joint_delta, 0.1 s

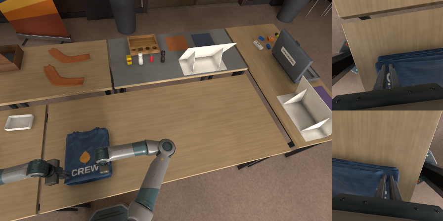R joints 81 39 -75 132 -89 93 2, 442 -118 82, 0 14 -99, -100 0 0, 12. L joints 77 37 -70 132 -90 98 3, 443 110 82, -1 -14 -99, 100 1 -1, 12. Torso joints 583. Base. Camera 137 -351 1253, 47 -18 -86, -23 -97 7

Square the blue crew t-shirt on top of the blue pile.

R515496508501517509508500 L514499508507514506509500
